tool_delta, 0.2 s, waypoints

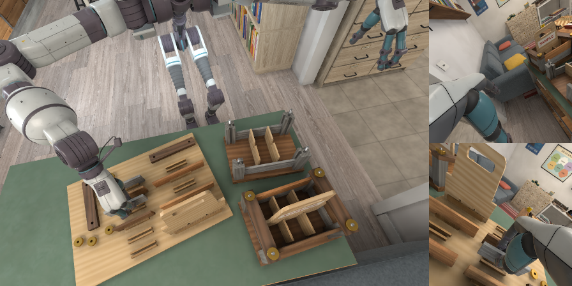R -349 696 176, 0 100 0, 43 0 -91, 3, tips 21 46 153, 32 68 156, 10 69 154. L 478 477 605, 1 100 0, -34 0 94, 119, tips 21 14 152, 30 -130 154, 6 -130 154. Camera 1523, -6 86 50, 100 7 0

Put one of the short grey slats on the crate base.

R500501483500500500497t504535484i498479491m498484492 L500500500
